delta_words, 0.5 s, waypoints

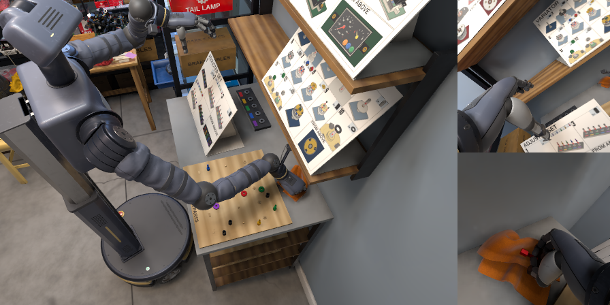R 289 1080 596, 24 93 27, 74 0 -67, 0, tips 18 37 106, 19 54 108, 7 44 65, -10 43 58, -22 41 52. L -111 590 918, 40 91 9, -89 41 -21, 96, tips 15 12 123, 21 -106 124, 4 -106 125, -13 -107 122, -28 -104 102. Base. Camera 1082, -1 81 58, 100 1 0

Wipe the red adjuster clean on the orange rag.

R left 9 down 4 away 8 cw 5 open 1t500503499i501496498m500500500r500500500l500500500 L right 0 B500500500
